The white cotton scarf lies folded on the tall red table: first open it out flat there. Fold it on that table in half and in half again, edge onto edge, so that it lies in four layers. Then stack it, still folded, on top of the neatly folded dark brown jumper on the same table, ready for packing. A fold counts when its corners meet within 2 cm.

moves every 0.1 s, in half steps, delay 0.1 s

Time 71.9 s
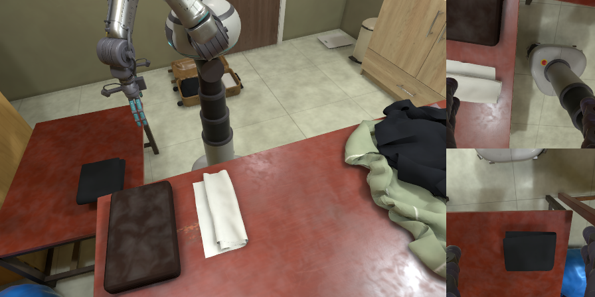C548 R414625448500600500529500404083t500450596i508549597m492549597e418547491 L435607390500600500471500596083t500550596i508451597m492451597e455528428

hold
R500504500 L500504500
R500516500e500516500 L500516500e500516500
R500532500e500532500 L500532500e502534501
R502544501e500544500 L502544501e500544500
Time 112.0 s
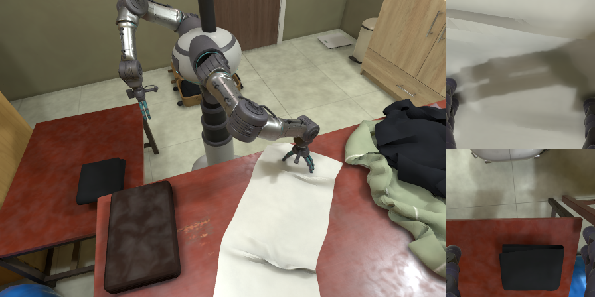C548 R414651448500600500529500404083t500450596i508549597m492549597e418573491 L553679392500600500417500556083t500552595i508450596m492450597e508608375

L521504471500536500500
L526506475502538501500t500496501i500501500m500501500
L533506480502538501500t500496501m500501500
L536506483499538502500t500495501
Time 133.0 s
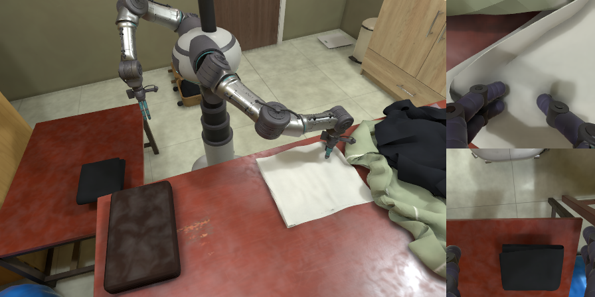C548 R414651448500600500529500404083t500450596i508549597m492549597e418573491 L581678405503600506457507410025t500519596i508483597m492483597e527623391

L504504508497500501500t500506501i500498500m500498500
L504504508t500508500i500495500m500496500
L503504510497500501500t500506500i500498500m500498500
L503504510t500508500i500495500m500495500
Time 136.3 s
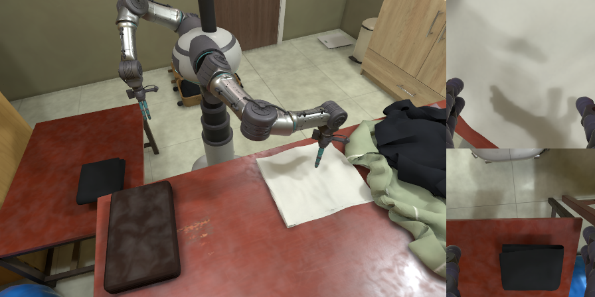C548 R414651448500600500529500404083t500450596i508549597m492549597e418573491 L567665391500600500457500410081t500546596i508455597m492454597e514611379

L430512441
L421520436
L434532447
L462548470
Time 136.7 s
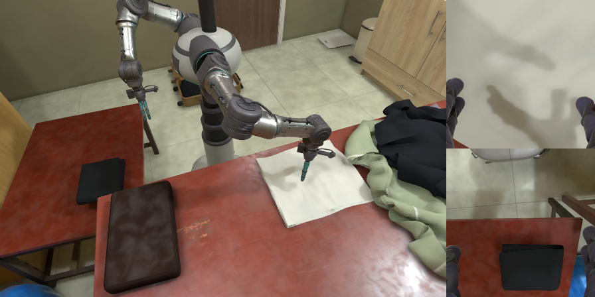C548 R414651448500600500529500404083t500450596i508549597m492549597e418573491 L552670379500600500457500410081t500546596i508455597m492454597e502603374

L487554489
L499542497
L500524500
L500510500
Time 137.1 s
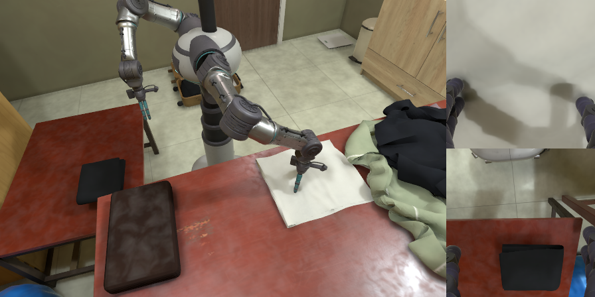C548 R414651448500600500529500404083t500450596i508549597m492549597e418573491 L550678377500600500457500410081t500546596i508454597m492454597e504605374

L491504497
L467504486m500501500
L445504474e474466495
L437504469t500499500m500503500
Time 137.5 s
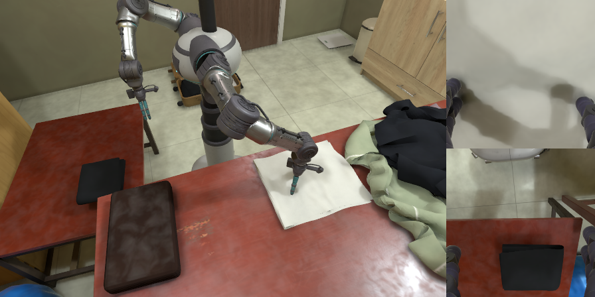C548 R414651448500600500529500404083t500450596i508549597m492549597e418573491 L544679375500600500457500410082t500546596i508453596m492453596e500601373

L437504469i500503501
L436504471m500503501
L436502471i500504501m500503501
L436502471
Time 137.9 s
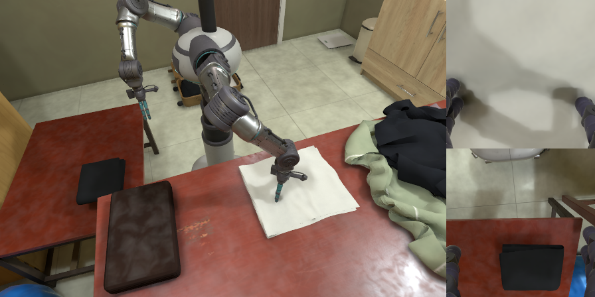C548 R414651448500600500529500404083t500450596i508549597m492549597e418573491 L531679368500600500457500410081t500546596i508453596m492454596e494594373

L437504469i500504501m500503501
L437504469i500504501
L437502469
L436502471i500505501
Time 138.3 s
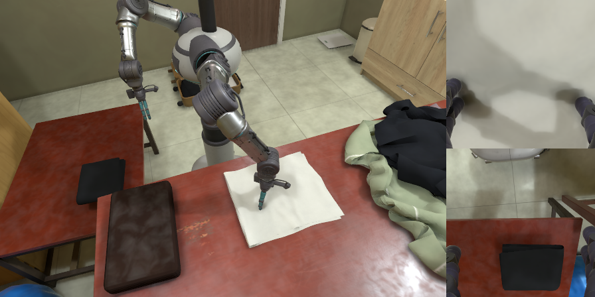C548 R414651448500600500529500404083t500450596i508549597m492549597e418573491 L517679362500600500457500410080t500546596i508454596m492454596e487590373

L438504472
L442504473i500504502m500503502
L451502476t500500501
L473498486
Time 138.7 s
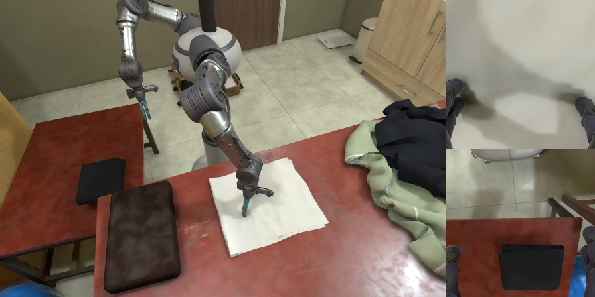C548 R414651448500600500529500404083t500450596i508549597m492549597e418573491 L506678356500600500457500410081t500546596i508454597m492453597e481589374

L491482497
L495448502m500503501
L490432509500504500500t500498499i500501499m500501499
L479450518500518500500t500495499i500503499m500503499
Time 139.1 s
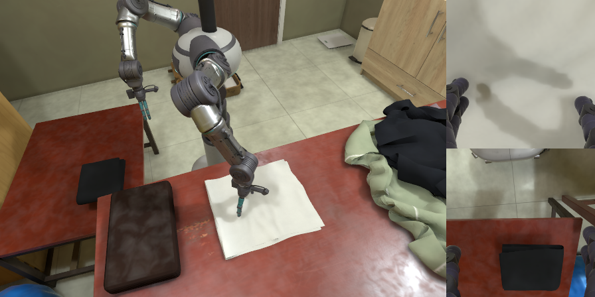C548 R414651448500600500529500404083t500450596i508549597m492549597e418573491 L503670357500600500456500410076t500545597i508458598m492457598e476583377

L468476525500530500500t500492500i500506499m500506499
L460492530500536500500t500490500i500508499m500508499
L454498533500538500500t500490500i500510500m500510500
L454500535500538500500t500492500i500511500m500511500
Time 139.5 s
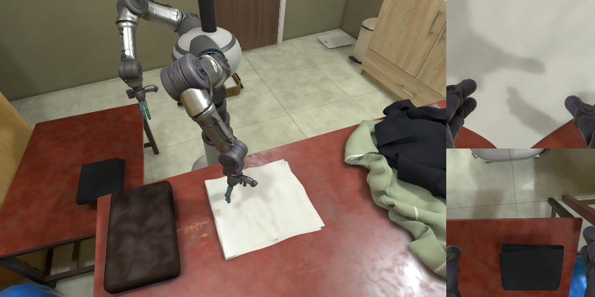C548 R414651448500600500529500404083t500450596i508549597m492549597e418573491 L495667363500600500435500424058t500535596i508466597m492466597e473576381

L454500535502538501500t500494500i500505500m500505500
L454500535502538501500t500495500i500504500m500504500
L454500533500538500500t500498500i500501500m500500499
L454500533500536500500t500501500i500505500m500505500
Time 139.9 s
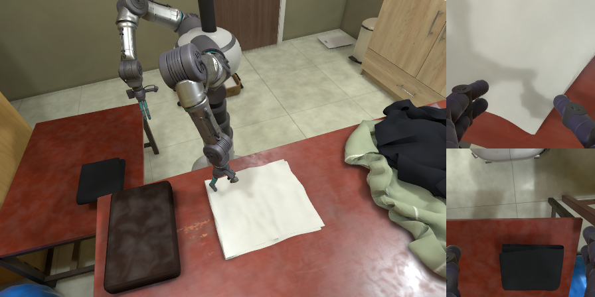C548 R414651448500600500529500404083t500450596i508549597m492549597e418573491 L485667370500600500416500446045t500529596i508473597m492472597e473571384

L454500535500536500500t500503500i500502500m500502500
L454500535500538500500t500499500m500502500
L463498527499532502500t500499500i500501500m500501500
L480498514499516502500t500494499i500504499m500504499
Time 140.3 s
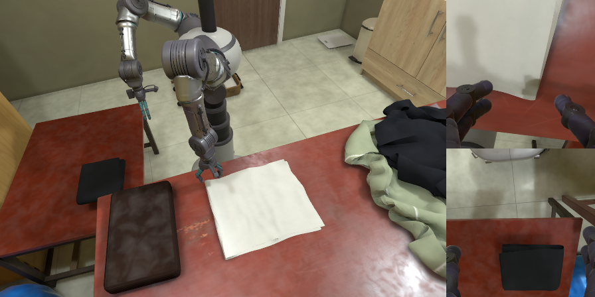C548 R414651448500600500529500404083t500450596i508549597m492549597e418573491 L476667377500600500405500469044t500530596i508475597m492474597e475569385

L494500504t500499500i500500499m500501500
Lt500499500i500500499m500501500
Lt500499500i500498500m500499500
L502510501m500499500
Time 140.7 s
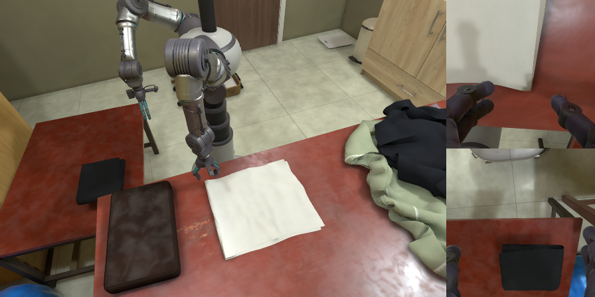C548 R414651448500600500529500404083t500450596i508549597m492549597e418573491 L475667378500600500404500471040t500527596i508476596m492476597e476569385

L502534501
L502552501
L502552501
L502540501
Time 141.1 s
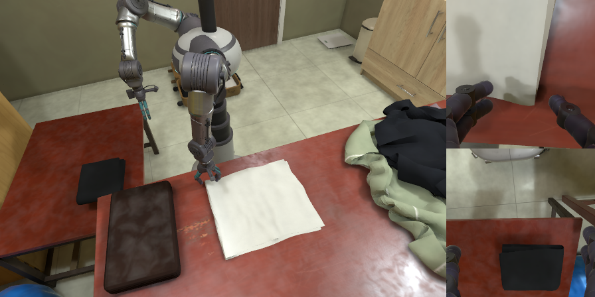C548 R414651448500600500529500404083t500450596i508549597m492549597e418573491 L475676378500600500404500471040t500526596i508475596m492475596e485578378

L502520501
L500506500
hold
Li500499501
Lt500497500i500502501m500502501
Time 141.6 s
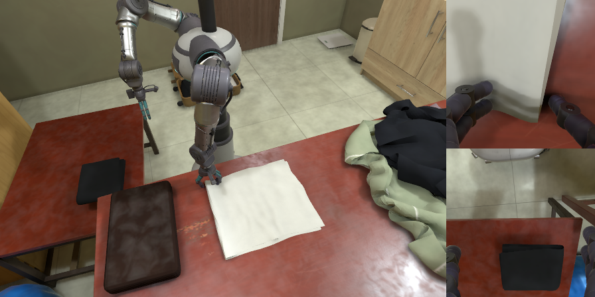C548 R414651448500600500529500404083t500450596i508549597m492549597e418573491 L475678378500600500404500471040t500526596i508475596m492475596e487581377

Lt500495500i500505501m500505501
Lt500495500
Lt500495500i500505500m500505500
L500502500t500495500i500505500m500505500
Lt500495500i500505500m500505500
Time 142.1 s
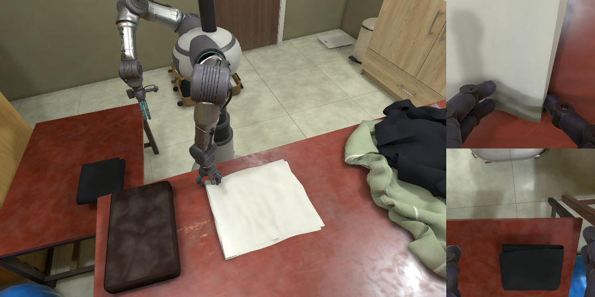C548 R414651448500600500529500404083t500450596i508549597m492549597e418573491 L476678378500600500404500471031t500521596i508478597m492478597e487581377

Lt500495500i500505500m500505500
Lt500495500i500505500m500505500
Lt500495500i500505500m500505500
Lt500495500i500505500m500505500
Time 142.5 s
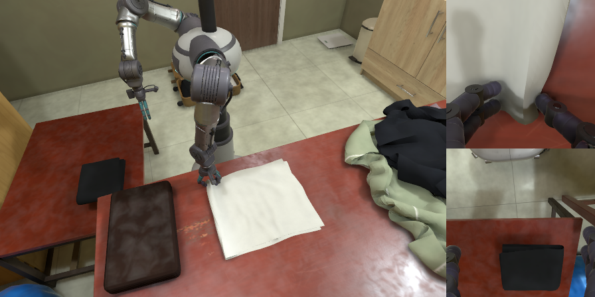C548 R414651448500600500529500404083t500450596i508549597m492549597e418573491 L476678378500600500404500471021t500515596i508482597m492482597e487581377

Lt500495500i500505500m500505500
Lt500495500i500505500m500505500
Lt500495500i500505500m500505500
Lt500495500i500505500m500505500
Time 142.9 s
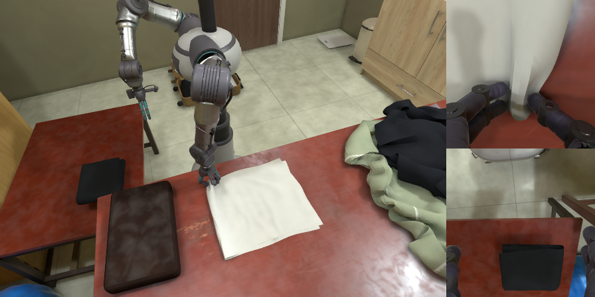C548 R414651448500600500529500404083t500450596i508549597m492549597e418573491 L476678378500600500404500471011t500510596i508486597m492487597e487581377

Lt500494500i500505500m500505500
Lt500494500i500505500m500505500
Lt500494499i500506500m500505500
Lt500493499i500506500m500505500
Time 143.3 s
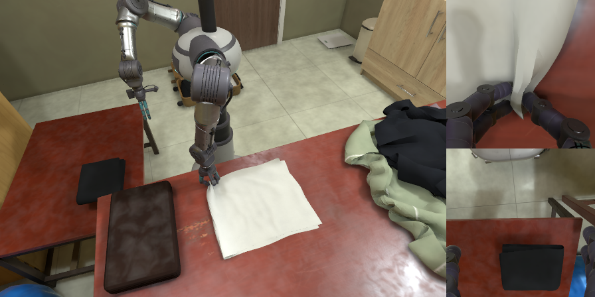C548 R414651448500600500529500404083t500450596i508549597m492549597e418573491 L476678378500600500404500471003t500505597i508489597m492491597e487581377

Li500506500m500506500
Lt500495499i500506499
Lt500498499i500507499m500507499
Lt500495497i500504498m500504498
Lt500490495i500507497m500508497
Lt500486492i500510495m500510495
